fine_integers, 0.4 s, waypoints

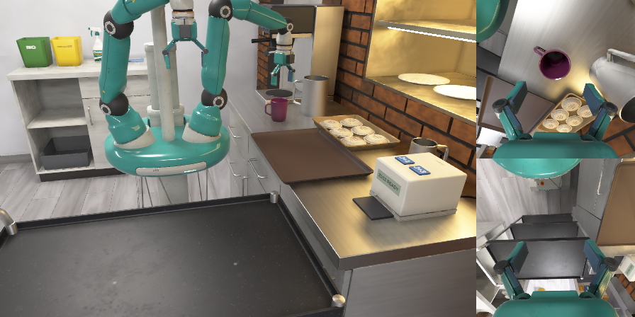R 365 68 320, 0 0 -100, 0 100 0, 96. L 22 502 169, 1 0 -100, -50 87 0, 96. Camera 1465 -13 535, -88 20 -43, 22 98 0
36497,6792,31994,0,-31408,7,9598,2183,50233,16862,-8115,30291,-46,9598

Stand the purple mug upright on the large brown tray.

36466,6800,32008,1,-31412,-2,9600,1429,49266,9116,-10487,29612,36,9600
